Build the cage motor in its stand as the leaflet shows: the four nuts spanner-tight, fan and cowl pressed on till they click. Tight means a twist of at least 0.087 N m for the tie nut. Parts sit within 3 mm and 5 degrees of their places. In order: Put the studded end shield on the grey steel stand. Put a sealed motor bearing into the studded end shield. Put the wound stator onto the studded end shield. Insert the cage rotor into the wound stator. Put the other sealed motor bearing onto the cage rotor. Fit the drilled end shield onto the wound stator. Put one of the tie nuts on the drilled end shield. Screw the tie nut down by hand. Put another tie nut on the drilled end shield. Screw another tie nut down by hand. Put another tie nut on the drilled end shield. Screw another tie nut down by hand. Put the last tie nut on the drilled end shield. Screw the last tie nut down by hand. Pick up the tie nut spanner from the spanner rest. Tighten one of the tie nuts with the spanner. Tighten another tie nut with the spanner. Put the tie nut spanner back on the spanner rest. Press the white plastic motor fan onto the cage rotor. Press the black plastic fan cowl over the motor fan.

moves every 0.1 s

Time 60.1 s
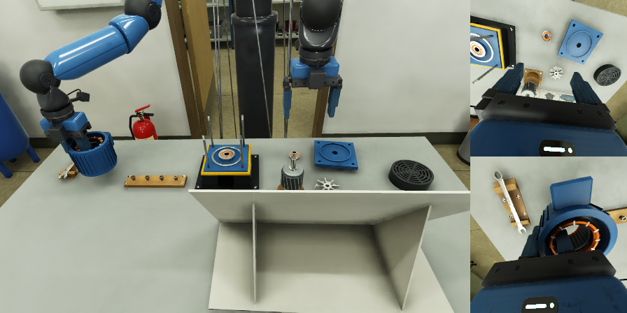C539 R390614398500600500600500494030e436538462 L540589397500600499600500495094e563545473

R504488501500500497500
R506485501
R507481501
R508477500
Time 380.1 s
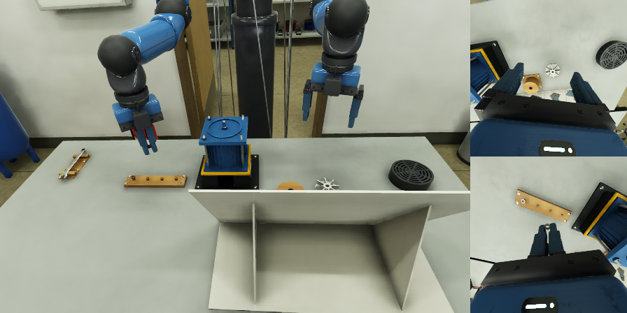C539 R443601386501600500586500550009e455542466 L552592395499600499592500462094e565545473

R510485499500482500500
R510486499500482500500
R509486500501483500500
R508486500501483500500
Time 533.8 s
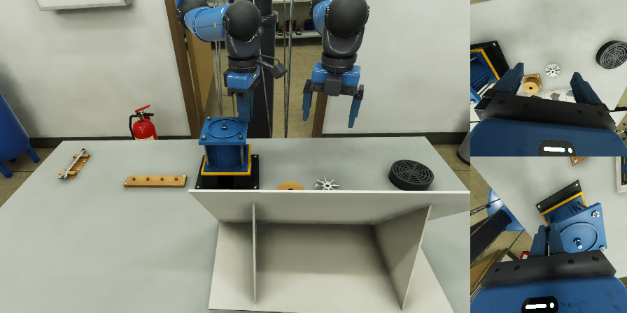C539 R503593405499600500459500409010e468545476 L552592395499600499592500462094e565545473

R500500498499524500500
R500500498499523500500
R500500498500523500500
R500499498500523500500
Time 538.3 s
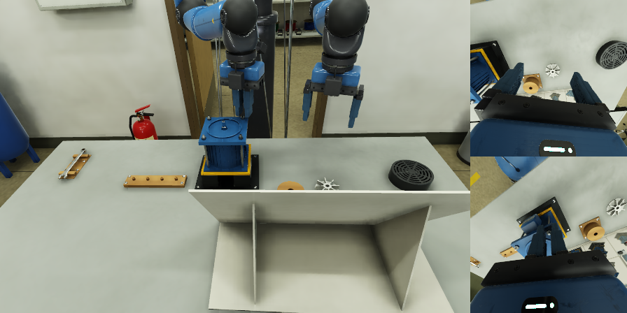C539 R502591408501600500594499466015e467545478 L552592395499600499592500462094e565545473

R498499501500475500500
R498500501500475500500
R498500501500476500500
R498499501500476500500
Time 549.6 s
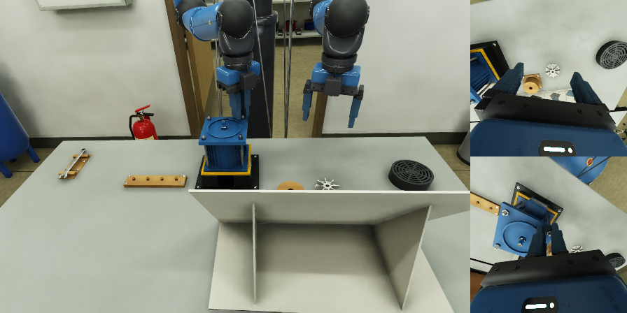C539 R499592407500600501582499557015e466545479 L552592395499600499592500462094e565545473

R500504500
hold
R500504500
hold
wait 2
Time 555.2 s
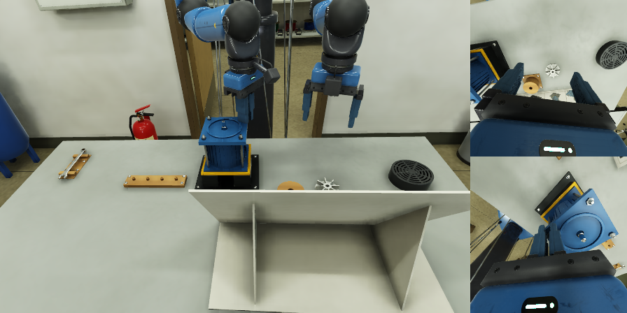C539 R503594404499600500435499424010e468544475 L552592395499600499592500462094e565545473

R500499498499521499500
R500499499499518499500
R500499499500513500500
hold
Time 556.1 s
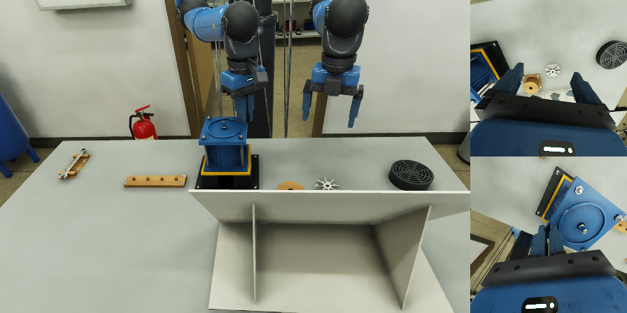C539 R502594404499600500418499443010e468544475 L552592395499600499592500462094e565545473

hold
hold
hold
R499498501
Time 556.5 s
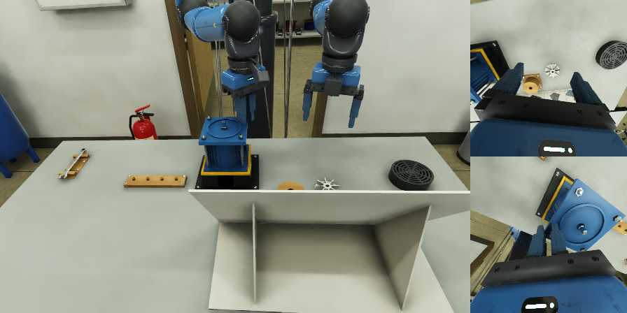C539 R503593403499600499418499442015e468544475 L552592395499600499592500462094e565545473

R499496501
R499495501500498500500
R499495501500496500500
R500497501500492500500
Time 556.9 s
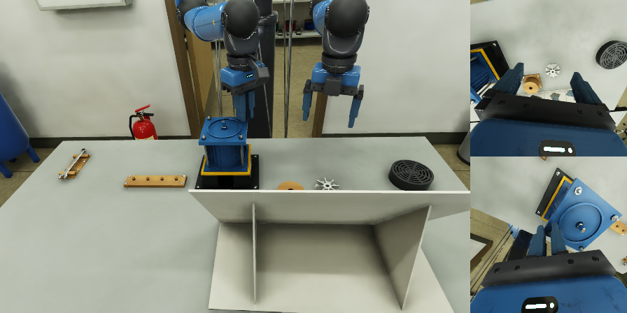C539 R502591404499600499420499440015e468544475 L552592395499600499592500462094e565545473

R501500501500488500500
R501501501501482500500
R501500502500477500500
R501499502500476500500
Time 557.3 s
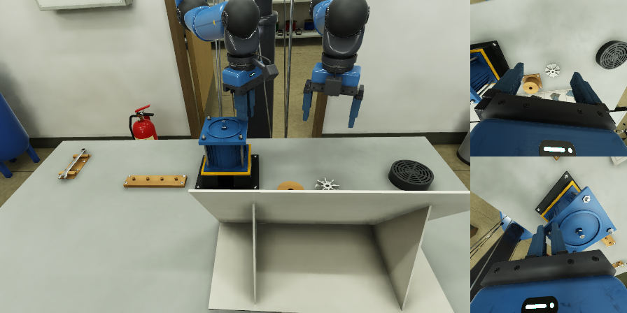C539 R503591404499600499439499421015e468544476 L552592395499600499592500462094e565545473

R501500502500476500500
R501500502500475500500
R501500502500475500500
R501500501500475500500
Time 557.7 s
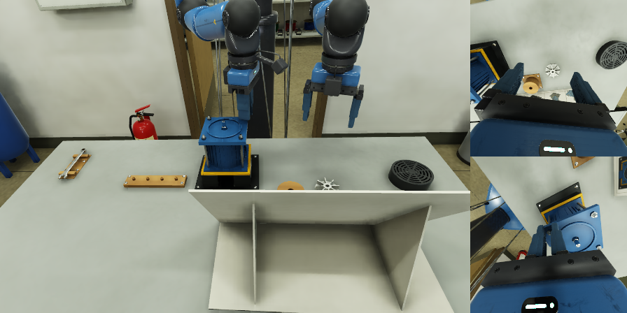C539 R503592405500600499473499404015e468545476 L552592395499600499592500462094e565545473

R500500501500475500500
R500499501500475500500
R500499502500475500500
R500499502500475500500
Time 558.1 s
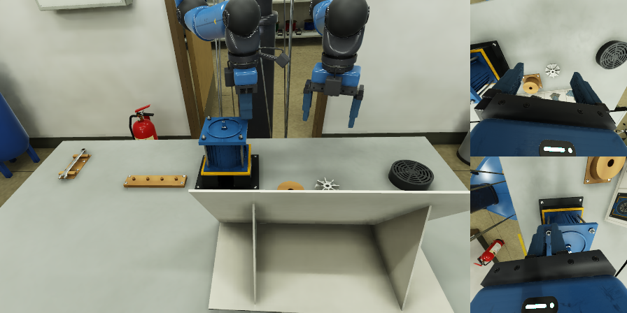C539 R503591406500600499511499401015e468545477 L552592395499600499592500462094e565545473

R499499502500475500500
R500499502500476500500
R500499502500476500500
R499499503500475500500
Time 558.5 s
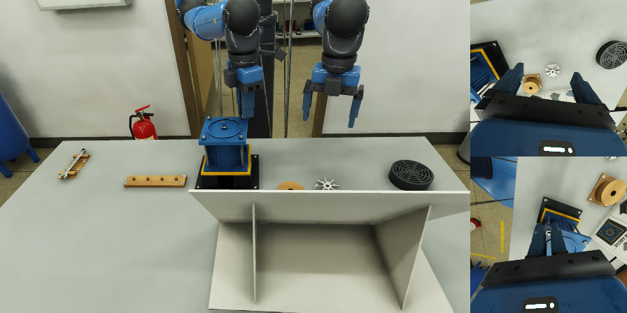C539 R503591406500600499543499410015e468545477 L552592395499600499592500462094e565545473

R498500503501475500500
R499501502501475500500
R499501501500475500500
R499501501500475500500
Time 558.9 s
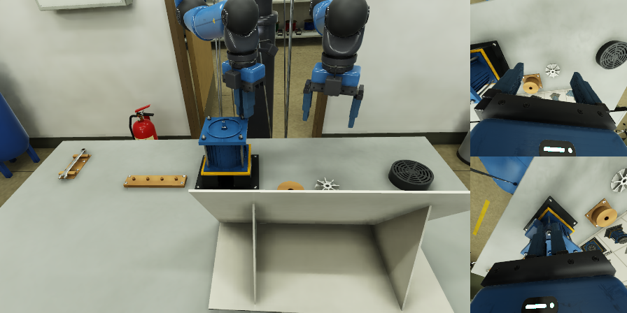C539 R502591407501600500577499437015e467545478 L552592395499600499592500462094e565545473

R498500501500475500500
R498500501500475500500
R498500502500476500500
R498499501500476500500
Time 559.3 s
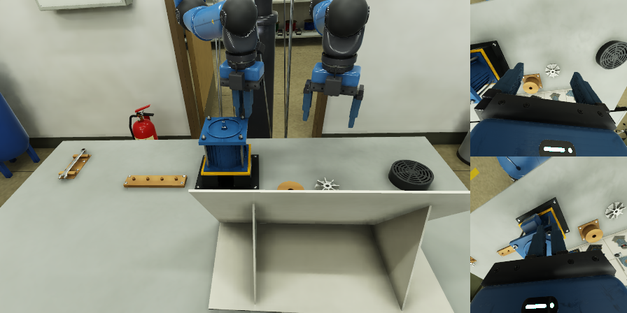C539 R502592408501600500595499470015e467545479 L552592395499600499592500462094e565545473

R498499500500475500500
R499499500500475500500
R499500500500475500500
R498500500500475500500
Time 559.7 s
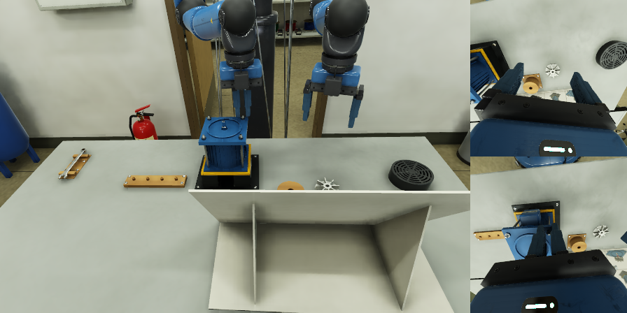C539 R501591408501600500600499509015e467545479 L552592395499600499592500462094e565545473

R498500500500475500500
R498500499500475500500
R497500499500476500500
R498499499500481500500
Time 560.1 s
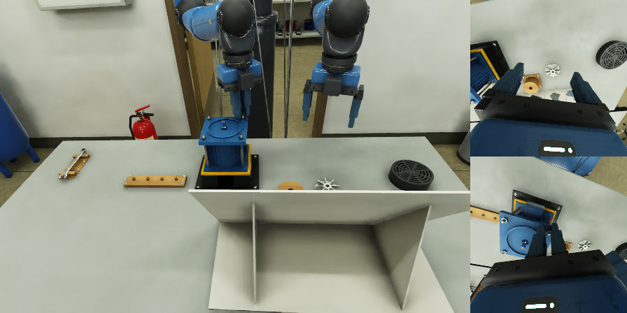C539 R500592408501600501589499545015e466545479 L552592395499600499592500462094e565545473

R499499500500487500500
R500501500500492500500
R500503500500496500500
R500503500
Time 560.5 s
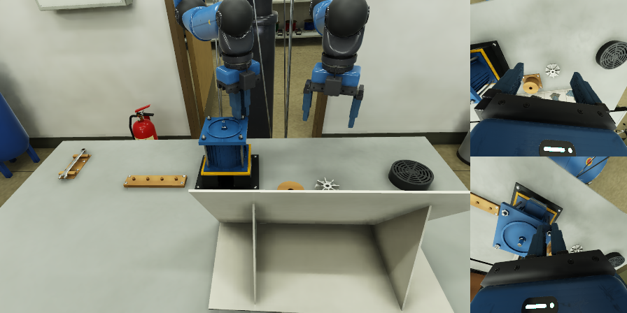C539 R500592407501600501582499558015e466545479 L552592395499600499592500462094e565545473

R500503500
hold
hold
hold
R500502500500500500497
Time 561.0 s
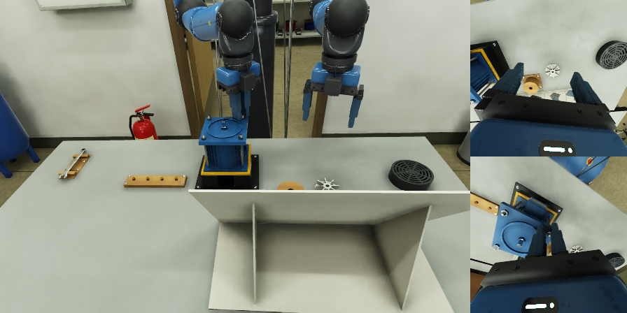C539 R500593407501600501582499558015e466545479 L552592395499600499592500462094e565545473

hold
hold
R500500500500500500497
hold
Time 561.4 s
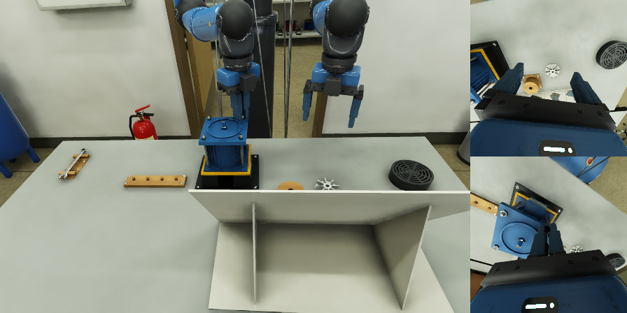C539 R500593407501600501582499558010e466545479 L552592395499600499592500462094e565545473

R500499500
hold
hold
R501499500500505500496
R502500500500510500497
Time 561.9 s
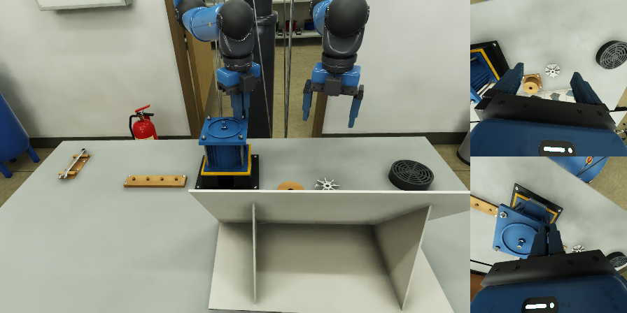C539 R500593408500600501583499555009e466545479 L552592395499600499592500462094e565545473

R502500501500516500500
R501500501500521500500
R502500501500522500500
R502500501500522500500
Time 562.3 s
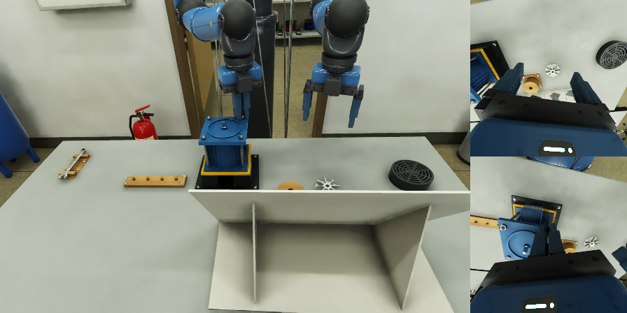C539 R500593408500600500597500525009e466545479 L552592395499600499592500462094e565545473

R502500501500523500500
R502500500500523500500
R502500500500522499500
R502500500500522499500
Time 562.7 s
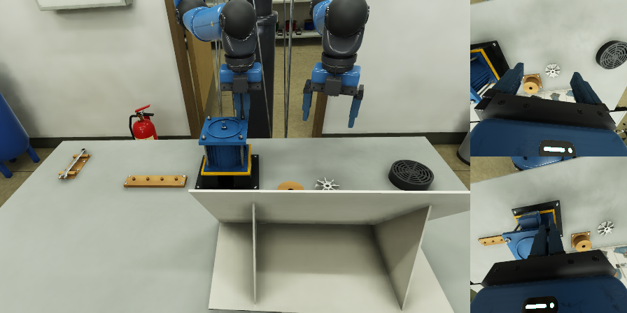C539 R501593408501600500600499490009e467545479 L552592395499600499592500462094e565545473

R502500499500522500500
R502501499500523500500
R502501499500523500500
R502501499500522500500
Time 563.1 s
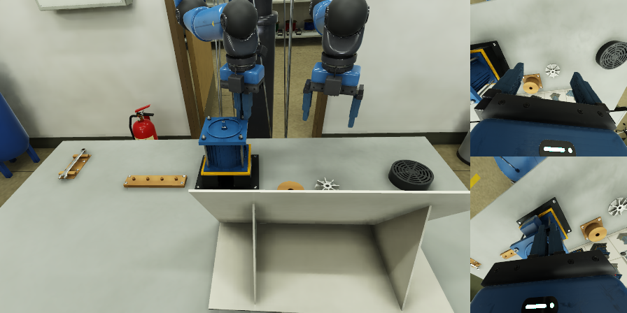C539 R502593408500600500590500456009e467545478 L552592395499600499592500462094e565545473

R502501499500522500500
R501501499500522500500
R501501499500522500500
R502501499500522500500
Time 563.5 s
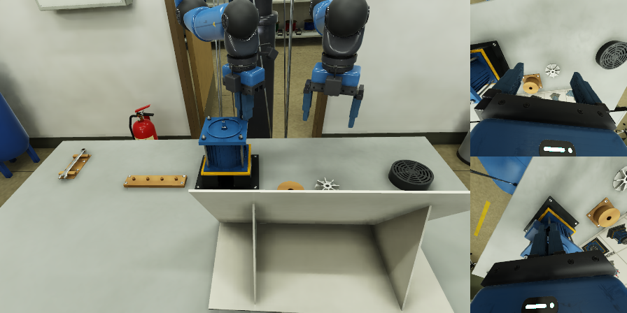C539 R502593407500600500570500429009e467545478 L552592395499600499592500462094e565545473

R502500499500518500500
R501500500500512500500
R501500500500506500500
hold
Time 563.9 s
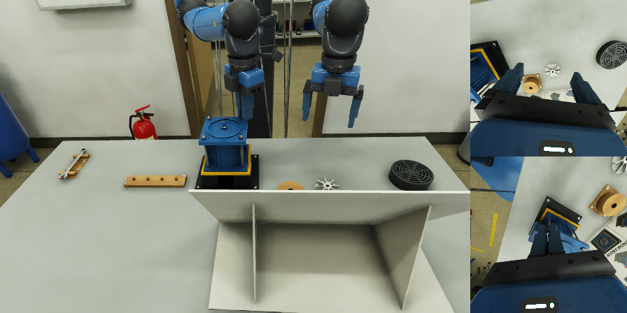C539 R503593407500600500558500418009e467545478 L552592395499600499592500462094e565545473

hold
R501500500499505500500
R501500500500510500500
R501500500500516499500
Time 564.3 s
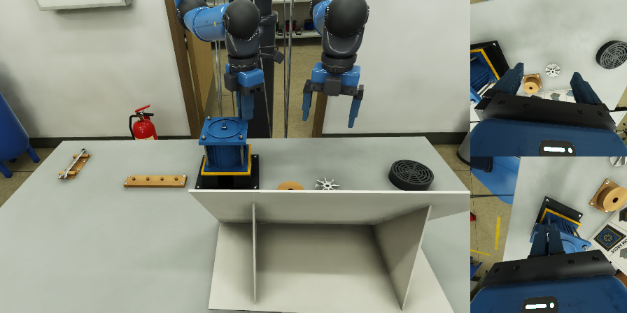C539 R503593407500600500548500412009e467545478 L552592395499600499592500462094e565545473

R501500499500520499500
R501500499500522500500
R501500499500523500500
R501501499500523500500
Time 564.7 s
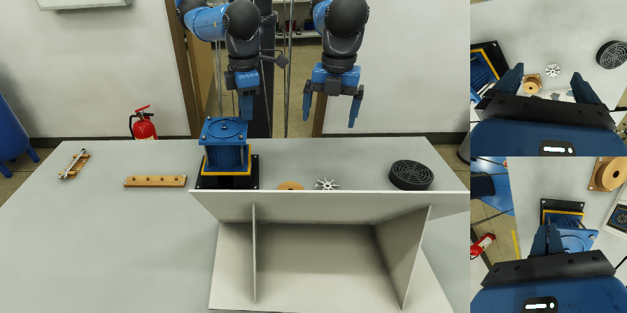C539 R503593406500600499516499401009e468545477 L552592395499600499592500462094e565545473

R501501498500522500500
R501501498500522500500
R501501499500523500500
R500501498500523500500
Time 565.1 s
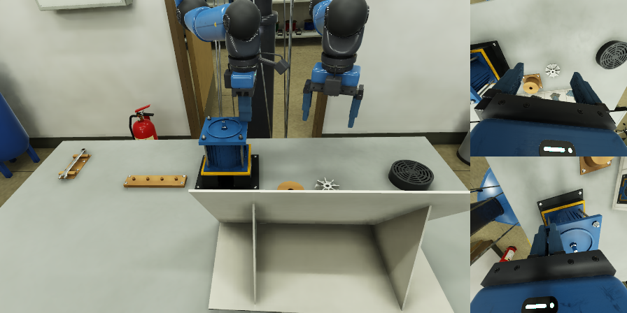C539 R503593405499600499482499402009e468545476 L552592395499600499592500462094e565545473

R500501498500523499500
R500501498500523499500
R500501498500522500500
R500501498500522500500
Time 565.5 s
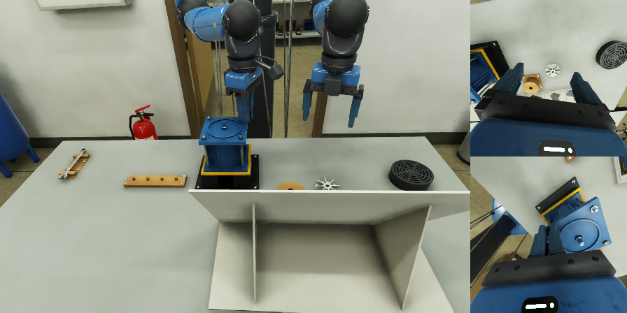C539 R503593404499600500449499414009e468545476 L552592395499600499592500462094e565545473

R500501498500523500500
R500501499500523500500
R500501499500522500500
R500500499500518500500
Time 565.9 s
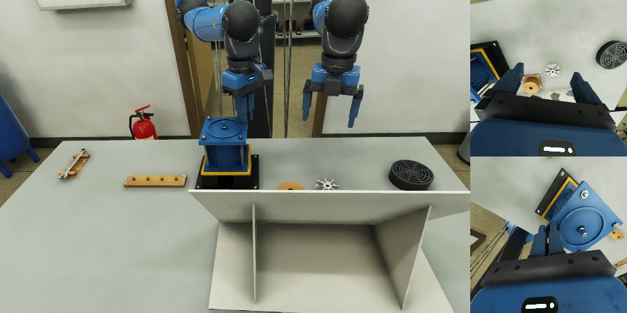C539 R502593404499600500424499435009e468544475 L552592395499600499592500462094e565545473

R500500499499513500500
R500500500499507499500
hold
R501500500500501500500
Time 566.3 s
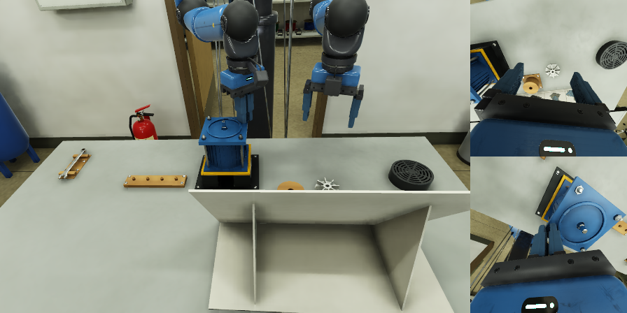C539 R502593404500600499419499442009e468545476 L552592395499600499592500462094e565545473

hold
hold
R501500500500500500506
hold
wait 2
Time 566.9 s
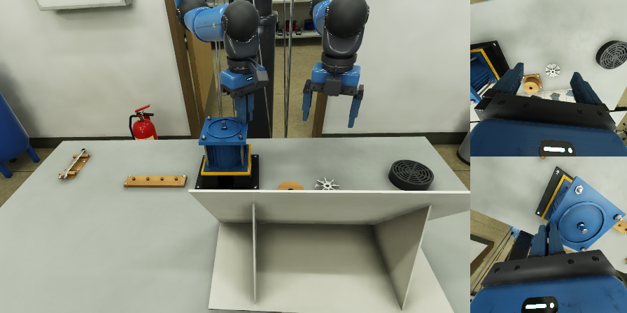C539 R502593404499600500418499442013e468544476 L552592395499600499592500462094e565545473

hold
hold
hold
R499498500
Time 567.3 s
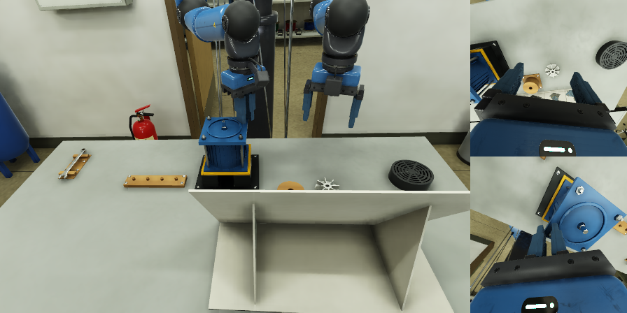C539 R502593404499600500418499442015e468544475 L552592395499600499592500462094e565545473

R499495500
R500495500500498500500
R500495500500495500500
R500497500500492500500
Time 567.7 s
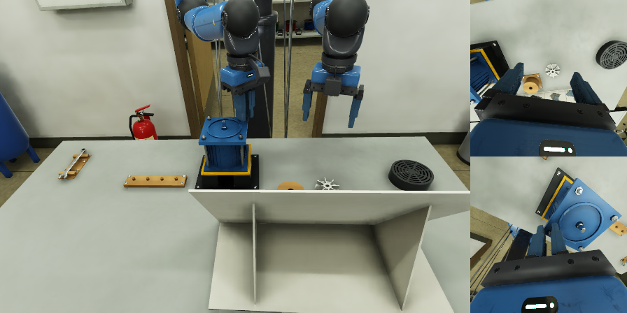C539 R502591404499600500420499439015e468544475 L552592395499600499592500462094e565545473

R501499501500489500500
R501500502500483500500
R501500502500477500500
R501500501500475500500
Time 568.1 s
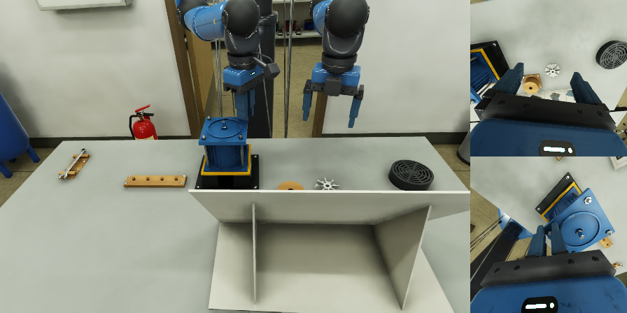C539 R503591404499600499438499421015e468544476 L552592395499600499592500462094e565545473

R501500501500475500500
R501500501500475500500
R500500502500475500500
R500499502500475500500
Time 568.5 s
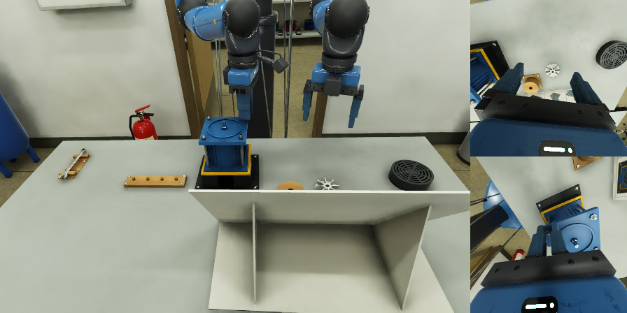C539 R503591405500600499478499403015e468545476 L552592395499600499592500462094e565545473

R500499502500475500500
R500500502500475500500
R500500502500475500500
R500500502500475500500
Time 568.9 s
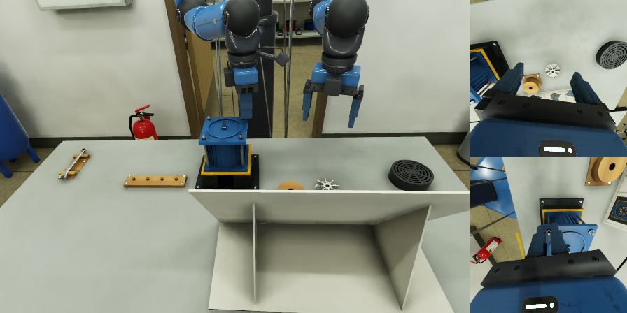C539 R503591406500600499516499401015e468545477 L552592395499600499592500462094e565545473

R500500502500476500500
R499500502500476500500
R499500502500475500500
R499500502501475500500
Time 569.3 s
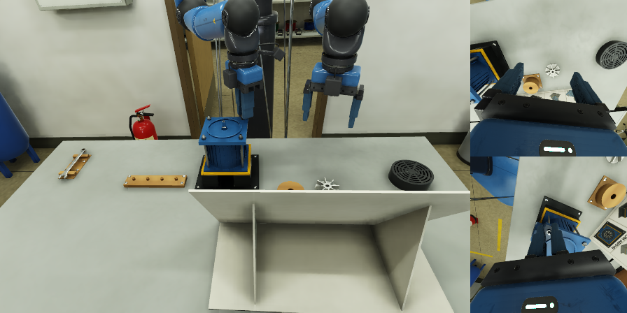C539 R503591406500600499548499412015e467545478 L552592395499600499592500462094e565545473

R500499502501475500500
R500499501500475500500
R499500501500475500500
R498500501500475500500
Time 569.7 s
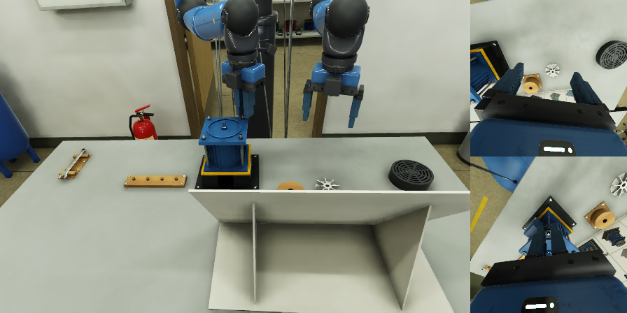C539 R502591407501600500580499441015e467545478 L552592395499600499592500462094e565545473

R498500501500476500500
R498500501500476500500
R498500501500475500500
R498500501500475500500
